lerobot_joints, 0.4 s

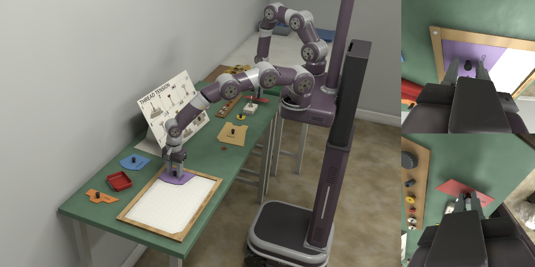R joints 22 38 36 102 -1 4 35, 353 -308 51, 0 0 -100, -83 -56 0, 16. L joints 39 76 13 43 0 47 -133, 481 525 32, 0 0 -100, -100 8 0, 42. Torso joints 805. Base. Camera -173 1806 1122, 33 -78 -53, -92 -39 1
{"right_j1.pos": 22.4, "right_j2.pos": 38.2, "right_j3.pos": 35.8, "right_j4.pos": 102.1, "right_j5.pos": -1.0, "right_j6.pos": 3.5, "right_j7.pos": 34.7, "right_grip.pos": 17, "left_j1.pos": 38.7, "left_j2.pos": 76.1, "left_j3.pos": 13.1, "left_j4.pos": 43.4, "left_j5.pos": 0.1, "left_j6.pos": 47.3, "left_j7.pos": -133.3, "left_grip.pos": 44, "t1.pos": 804.9, "forward.pos": 0.0, "left.pos": 0.0, "turn_left.pos": 0.0}

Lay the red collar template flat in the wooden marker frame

{"right_j1.pos": 22.5, "right_j2.pos": 31.7, "right_j3.pos": 33.8, "right_j4.pos": 106.2, "right_j5.pos": -0.4, "right_j6.pos": 8.4, "right_j7.pos": 34.0, "right_grip.pos": 0, "left_j1.pos": 38.7, "left_j2.pos": 76.1, "left_j3.pos": 13.1, "left_j4.pos": 43.3, "left_j5.pos": 0.1, "left_j6.pos": 47.4, "left_j7.pos": -133.3, "left_grip.pos": 44, "t1.pos": 804.9, "forward.pos": 0.0, "left.pos": 0.0, "turn_left.pos": 0.0}
